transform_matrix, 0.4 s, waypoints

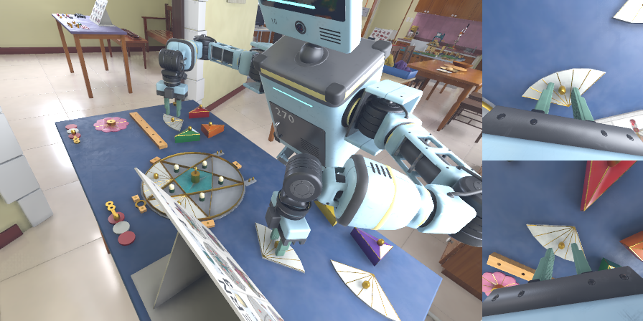R 405 -396 48, 0 0 -100, -71 71 0, 34. L 477 286 21, 0 0 -100, 50 87 0, 34. Base. Camera 811 449 495, -58 -57 -58, -76 63 14
right matrix: -0.708 -0.706 0.000 0.405 -0.706 0.708 0.002 -0.396 -0.002 0.001 -1.000 0.048; gripper: 0.034
left matrix: -0.865 0.501 0.001 0.477 0.501 0.865 0.000 0.286 0.000 0.000 -1.000 0.021; gripper: 0.034
base: 0.000 0.000 0.000

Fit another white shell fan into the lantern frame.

left matrix: -0.866 0.501 0.001 0.477 0.501 0.866 0.000 0.286 -0.001 0.000 -1.000 0.021; gripper: 0.000
